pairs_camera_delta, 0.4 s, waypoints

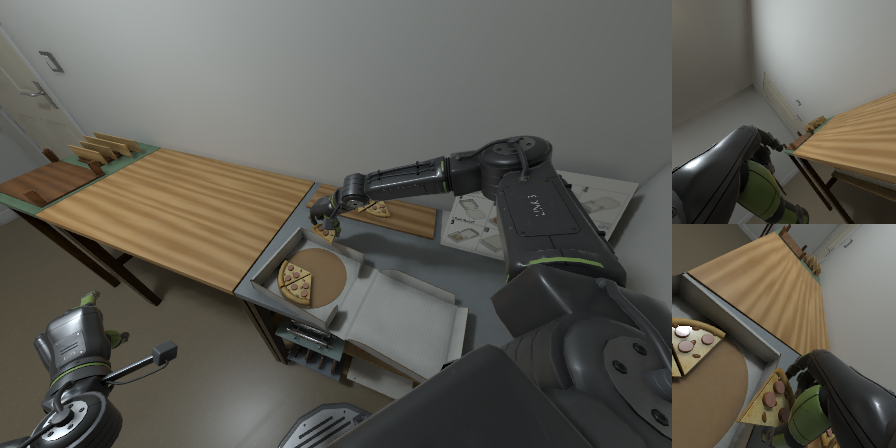R -33 12 732, 8 61 79, -85 -37 38, 46, tips 16 4 124, 15 86 125, 6 44 68, -10 41 61, -21 41 55. L -441 179 449, -46 12 88, 46 88 12, 57, tips 15 2 125, 15 -96 126, 6 -44 74, -10 -40 66, -21 -39 60. Base. Head -26 45. Camera 1447, 0 -71 -71

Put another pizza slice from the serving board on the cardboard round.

R: position x=-66 y=+46 z=-13 rotation rx=-0.3 ry=-6.0 rz=-5.7 grip=-16 thumb thumb_x=-1 thumb_y=+7 thumb_z=+0 index index_x=+0 index_y=-5 index_z=+0 middle middle_x=+0 middle_y=+0 middle_z=+0 ring ring_x=+0 ring_y=+1 ring_z=-1 little little_x=+0 little_y=+0 little_z=+0 | L: position x=-1 y=+0 z=+0 grip=-1 thumb thumb_x=+0 thumb_y=+0 thumb_z=+0 index index_x=+0 index_y=+0 index_z=+0 middle middle_x=+0 middle_y=+0 middle_z=+0 ring ring_x=+0 ring_y=+0 ring_z=-1 little little_x=+0 little_y=+0 little_z=+0 | base forward=+0 left=+0 turn_left=+0.0 | head pan=-0.1 tilt=+0.0
